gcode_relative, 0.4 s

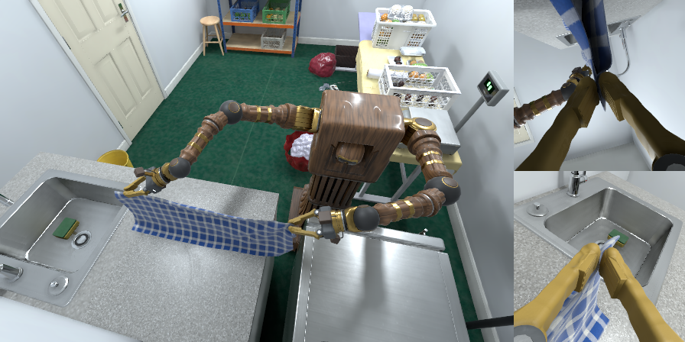R 555 -784 1114, 44 -84 -31, -89 -47 -1, 2. L 561 -202 1110, 17 -93 -33, 98 18 0, 3. Camera 876 -213 1796, -58 -17 -79, -23 97 -4

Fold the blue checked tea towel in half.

T1 G91 G1 X3.1 Y-21.6 Z33.4 A-4.2 B-2.2 C4.3 S5.4
T2 G91 G1 X4.5 Y-22.6 Z29.8 A-1.5 B-0.4 C2.4 S0.0
